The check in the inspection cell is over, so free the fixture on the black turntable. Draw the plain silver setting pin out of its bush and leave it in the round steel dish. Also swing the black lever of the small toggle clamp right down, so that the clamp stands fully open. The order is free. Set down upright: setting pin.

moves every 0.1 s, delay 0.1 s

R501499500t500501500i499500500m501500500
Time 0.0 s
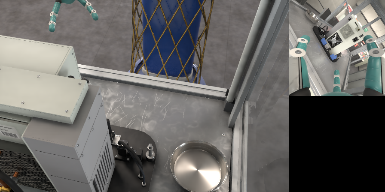C552 R442640442526507404412461474142t500418647i571541647m429541647e484644536

R503499494501499503500t500512500i490494500m510494500
R506500485503498507500
R509501476505497511500t500511500i491495500m509495500e493495493
R510501472507497513500t500507499i491495499m509495499e492493491
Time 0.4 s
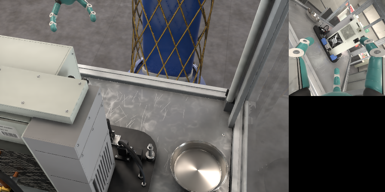C552 R443640439527510404414458471126t500429647i562535647m438535647e483644536

R511501470507497513500t500506500i491495500m509495500
R512501470507497514500t500505500i491495500m509495500
R512502470507497514500t500506500i490494500m510494500
R513502470507497514500t500507500i490494500m510494500
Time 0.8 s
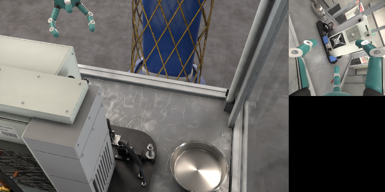C552 R446641429528522407423447464107t500436647i552530647m448530647e479642533

R514501469508497515500t500508500i490494500m510494500
R515501468508497516500t500508500i490494500m510494500
R517501468508496517500t500508500i490494500m510494500
R518500469508496518500t500508500i490494500m510494500
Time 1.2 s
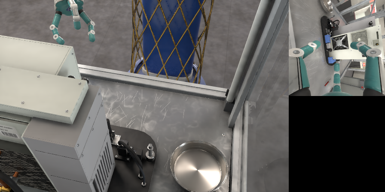C552 R451642416527538411437437454079t500447647i539522647m461522647e469639529

R519501469509495518500t500508500i489494500m511494500
R521501470509495519500t500511500i489494500m511494500
R521501470509496519500t500512500i489494500m511494500
R522502473509496519500t500512500i495497500m505497500
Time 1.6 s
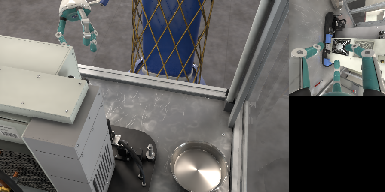C552 R457643407523551417453431445056t500457647i528516647m472516647e463637523

R523501473510496519500t500512500i496498500m504498500
R523500474510495519500t500507499i498499499m502499499
R524499474510495518500t500507498i488493496m512493496
R524500476509495518500t500503499i498499499m502499499
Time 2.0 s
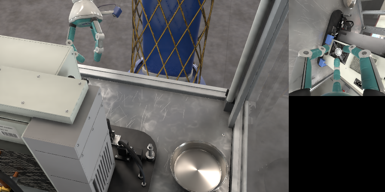C552 R465645397512566426475430434037t500470646i521512646m479513646e458631507

R524500475509495518500t500508498i491494496m509494496
R524501476510495519500t500500501i505503502m495503502
R524502476510495519500t500501500i499500500m501500500
R523500475510495519500t500499502i506504503m494504503
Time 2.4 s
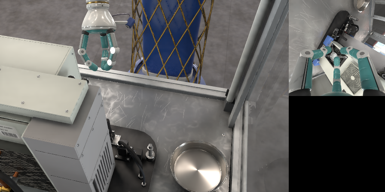C552 R473646388501575434495434425031t500474646i519511645m481511645e458626490

R522502475510496519500i504502501m496502501
R521500473510496519500
R518502472509496518500
R515503473509496516500
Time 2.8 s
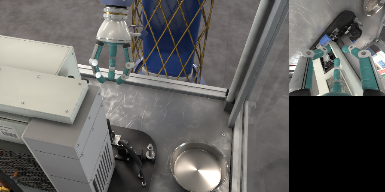C552 R479647379486581443513444418036t500474647i522513646m478513646e463619473

R510502472507496514500
R503504474506497512500
R496504474504498509500
R490505475503499506500
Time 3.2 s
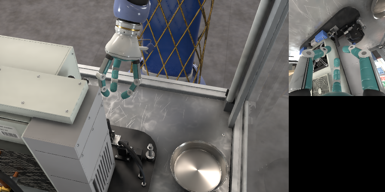C552 R480649369476582448524453415036t500474647i523513646m477513646e469613460

R489505479502499504500
R490505483502499503500
R494503489
hold
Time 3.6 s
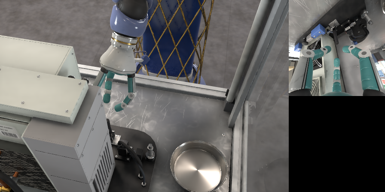C552 R477650362473582450527457414036t500474647i523513646m477513646e470611455

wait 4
R501499501
hold
hold
R500505496
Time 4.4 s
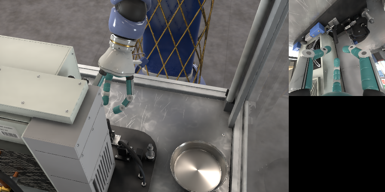C552 R476651362473582450527456414036t500474647i523513646m477513646e469611455

R497512491
R495518486
R494520485
R495519484499499500500
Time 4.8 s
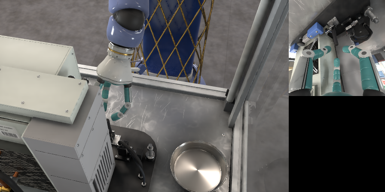C552 R475656357473582450527457414036t500474647i523513646m477513646e470613452

R495519486
R500515489
R507509492
R512504495
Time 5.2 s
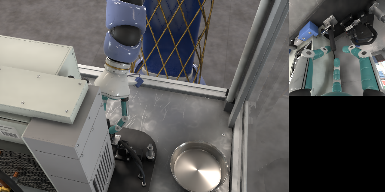C552 R473661353473582450527456414036t500474647i523513646m477513646e471614450

R514500497
R516499497
R520499497t500502499
R523501497t500504498
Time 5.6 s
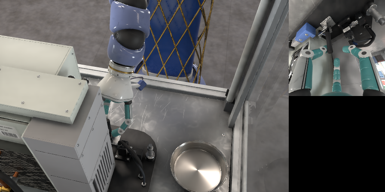C552 R475662351472582450528457414039t500470648i523513646m477513646e474614449

R527502497500498499500t500506498
R530502498500493500500t500509497
R532501499500487500500t500513497e502500502
R530502501500484501500t500514496e495501505
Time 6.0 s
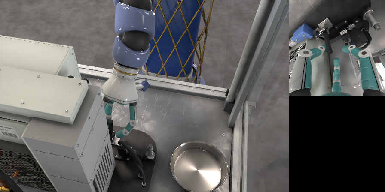C552 R481663351474582449534458416039t500470647i523513646m477513646e477614448

R513500503501482502500t500507498e485501507
R508501505501481503500e484502508
R507501505501480503500t500501500
R510504505501480504500t500496501
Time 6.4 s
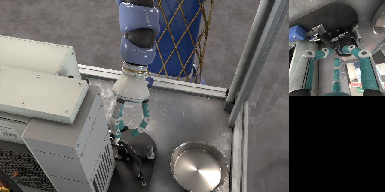C552 R488663351484582445555461426032t500480644i523513646m477513646e473614451

R512506504501480505500t500495502
R516510502501480506500t500494502
R518513500501480507500t500495502
R517517500501480507500
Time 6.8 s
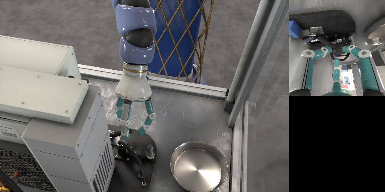C552 R492667352492582443574466441036t500474646i523513646m477513646e471615452

R515519502501481507500
R512520502500482506500
R509517502500485506500
R506512502500490504500
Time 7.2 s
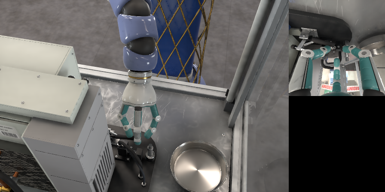C552 R496673352498582443587474459036t500474647i523513646m477513646e471617453

hold
hold
R504505501
hold
R504504501
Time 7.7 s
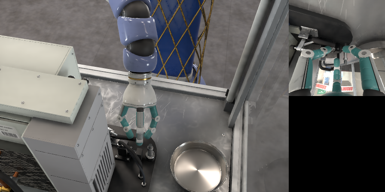C552 R496673352498582443590476463036t500475646i523513646m477513646e471617453

R505496500
R506488499500500498500t500497502
R508479496500497501500
R508474493500493504500t500501500
R509478492500489508500t500502499
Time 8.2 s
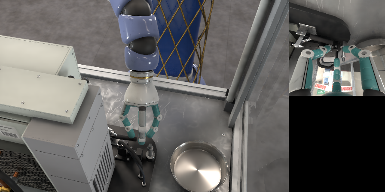C552 R498669351499582443591477465038t500472648i523513646m477513646e472614452

R510486491500487510500
R511493490500485512500
R512497490501485512500
R511501491501485512500
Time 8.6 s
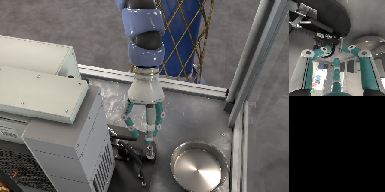C552 R501665348498582443597488480036t500474647i523513646m477513646e475611448

R510505492500487510500
R507510494500491507500
R504513496500495504500
R503513498
